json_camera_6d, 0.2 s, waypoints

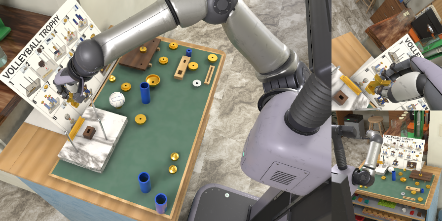R -258 -38 770, 1 56 83, -95 -27 19, 4, tips 13 32 105, 20 49 105, 6 48 105, -8 36 47. Base. Camera 866, -1 -56 -83
{"arm": {"position": [-0.258, -0.038, 0.770], "rotation": [-0.326, 0.783, -0.529, -0.945, -0.267, 0.188], "gripper": 0.004, "thumb": [0.013, 0.032, 0.105], "index": [0.020, 0.049, 0.105], "middle": [0.006, 0.048, 0.105], "ring": [-0.008, 0.036, 0.047]}, "base": [0.000, 0.000, 0.000]}

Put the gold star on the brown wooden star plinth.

{"arm": {"position": [-0.257, -0.036, 0.775], "rotation": [-0.327, 0.783, -0.529, -0.945, -0.267, 0.188], "gripper": 0.000, "thumb": [0.014, 0.048, 0.099], "index": [0.019, 0.041, 0.102], "middle": [0.005, 0.039, 0.100], "ring": [-0.008, 0.035, 0.047]}, "base": [0.000, 0.000, 0.000]}
